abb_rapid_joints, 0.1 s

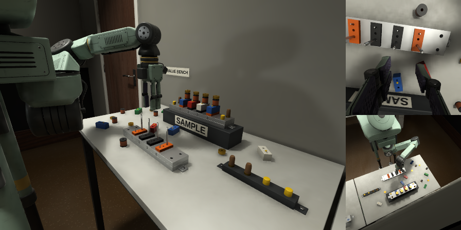R joints -76 112 60 129 54 98 -68, 529 16 1006, 0 0 -100, -12 99 0, 40. Torso joints 616. Base. Camera 170 -522 1175, 63 71 -32, 75 -66 1
MoveAbsJ [-76.4,111.6,59.7,128.9,54.1,97.6,-68.0], vmax, fine, tool0;
g_MoveTo 40.1;
Set_torso [615.7];
Set_base [0.0,0.0,0.0];

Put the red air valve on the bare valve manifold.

MoveAbsJ [-79.1,111.2,66.2,125.6,59.0,95.4,-72.6], vmax, fine, tool0;
